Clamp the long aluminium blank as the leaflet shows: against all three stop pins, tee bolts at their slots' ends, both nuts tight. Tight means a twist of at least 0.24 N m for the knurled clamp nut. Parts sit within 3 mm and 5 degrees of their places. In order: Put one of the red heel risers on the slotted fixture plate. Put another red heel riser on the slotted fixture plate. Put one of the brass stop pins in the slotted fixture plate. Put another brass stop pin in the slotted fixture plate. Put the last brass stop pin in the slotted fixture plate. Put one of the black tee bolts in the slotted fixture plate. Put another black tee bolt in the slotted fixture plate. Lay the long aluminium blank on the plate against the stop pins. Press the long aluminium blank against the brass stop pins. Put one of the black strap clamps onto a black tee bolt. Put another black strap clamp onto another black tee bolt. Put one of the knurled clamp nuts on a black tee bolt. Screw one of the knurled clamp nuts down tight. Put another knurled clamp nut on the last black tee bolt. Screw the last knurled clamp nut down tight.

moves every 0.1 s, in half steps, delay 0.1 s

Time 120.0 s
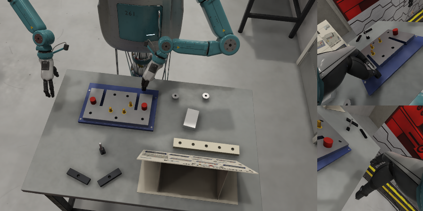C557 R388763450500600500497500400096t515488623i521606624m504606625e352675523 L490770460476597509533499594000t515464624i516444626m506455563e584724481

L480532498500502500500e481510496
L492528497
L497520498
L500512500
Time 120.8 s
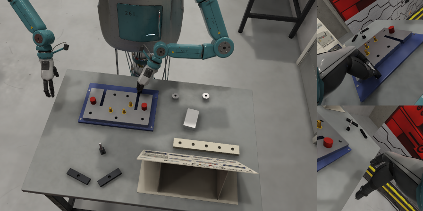C557 R388763450500600500497500400096t515488623i521606624m504606625e352674523 L487776459476597509534499594000t515464624i516444626m506455563e581726482

hold
L500500500
L498500499497502500500
L498502499
L498502499497502500500
L500502497
L500502497
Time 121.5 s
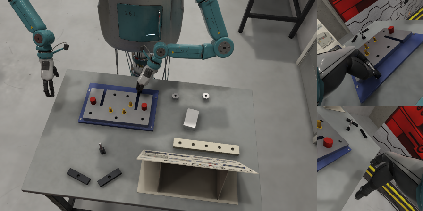C557 R388763450500600500497500400096t515488623i521606624m504606625e352674523 L487777459476597508535501594000t515464624i516444626m506455563e581726482

L501502496
hold
L501500498
hold
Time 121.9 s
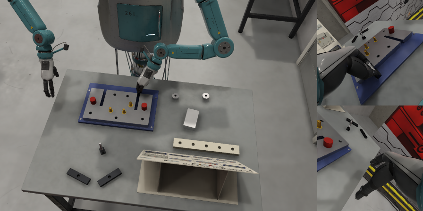C557 R388763450500600500497500400096t515488623i521606624m504606625e352674523 L487777458475597508535501594000t515464624i516444626m506455563e581726482

hold
hold
hold
L501500498
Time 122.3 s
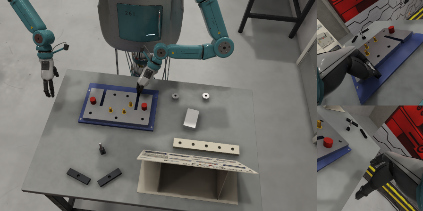C557 R388763450500600500497500400096t515488623i521606624m504606625e352674523 L487777458475597508535501594000t515464624i516444626m506455563e581726482

L501500496
L499498494
L499498492
L499500492
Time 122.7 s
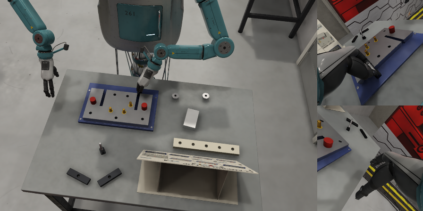C557 R388763450500600500497500400096t515488623i521606624m504606625e352674523 L487777457476597508535501594000t515464624i516444626m506455563e581726481

L499500492
L500498493
L500500493
L499500494
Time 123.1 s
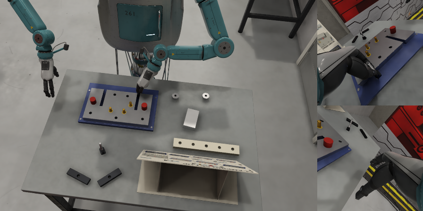C557 R388763450500600500497500400096t515488623i521606624m504606625e352674523 L487777455476597508535501594000t515464624i516445626m506455563e581725481

Lt502492498
L500500497
hold
hold
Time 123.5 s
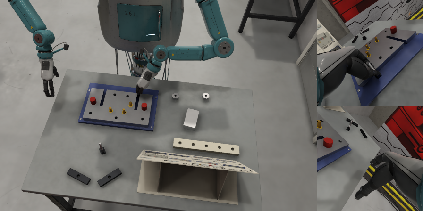C557 R388763450500600500497500400096t515488623i521606624m504606625e352674523 L487777455476597508535501594000t515464624i516445626m506455563e581725481

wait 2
L500500497
L499500494
L500498493
L499500492
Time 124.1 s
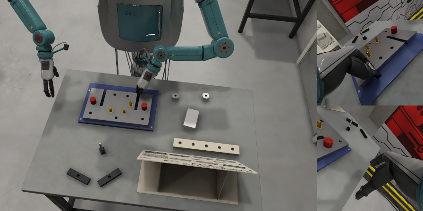C557 R388763450500600500497500400096t515488623i521606624m504606625e352674523 L486777454475597508535501594000t516464624i516445626m506455563e581725480

L500500490
L498500489
L498500489
L498500489
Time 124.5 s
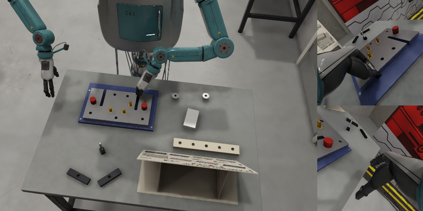C557 R388763450500600500497500400096t515488623i521606624m504606625e352674523 L486777452476597508535501594000t516464624i516445626m506455563e580725479

L498500489
L498500489
L498500489
L498500489
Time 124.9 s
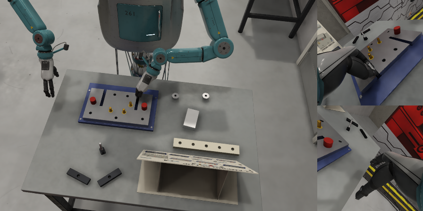C557 R388763450500600500497500400096t515488623i521606624m504606625e352674523 L486777449476597508535501594000t516464624i516445626m506455563e579724478

L498500489
L498500489
L498498489
L498498489
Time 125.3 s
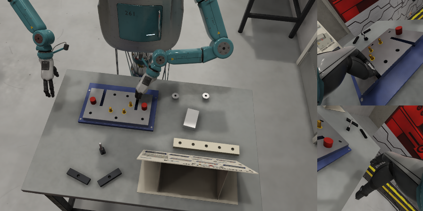C557 R388763450500600500497500400096t515488623i521606624m504606625e352675523 L486777447476597508535501594000t516464624i516445626m506455563e579724477

L499498487e499492492
L501500488
L500500490
L500500490
